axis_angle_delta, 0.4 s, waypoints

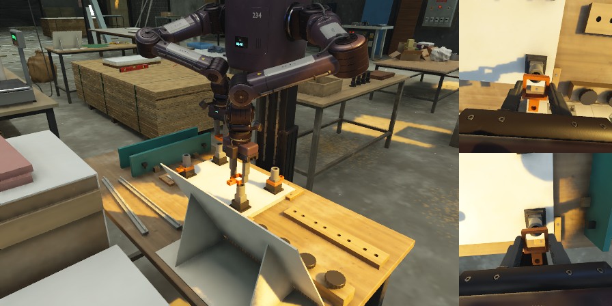R 206 -75 140, 0 0 -100, -13 -99 0, 41. L 429 199 139, 0 0 -100, 12 99 0, 41. Base. Camera 1128 744 625, -70 -58 -42, -65 76 1

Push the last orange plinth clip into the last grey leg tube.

right position: 0.9 -0.3 -1.9; rotation: -0.34 0.03 -0.94 0.1; gripper: 0.1
left position: -1.0 0.0 -1.9; gripper: 3.1
base: 0.0 0.0 0.0
